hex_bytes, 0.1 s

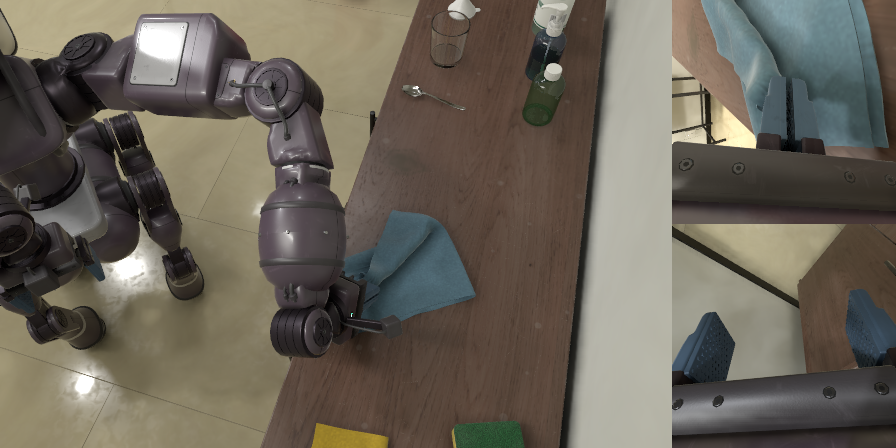R -437 736 358, 0 100 0, 89 0 46, 94. L 7 859 391, 53 59 61, -18 78 -60, 3. Camera 1691, -4 85 52, 100 5 0

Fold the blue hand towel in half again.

8008028008008007FF0008007F7804800800800A41
